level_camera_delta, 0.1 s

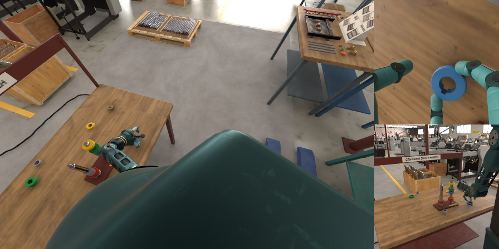R -338 808 349, 0 92 39, -39 36 -85, 62, tips 0 -46 152, 34 19 155, -29 17 153. Base. Camera 852, 0 87 49, 100 0 0

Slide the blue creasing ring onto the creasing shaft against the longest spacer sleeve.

R496495496501523517485t500500500i490494498m511494496 B500500500
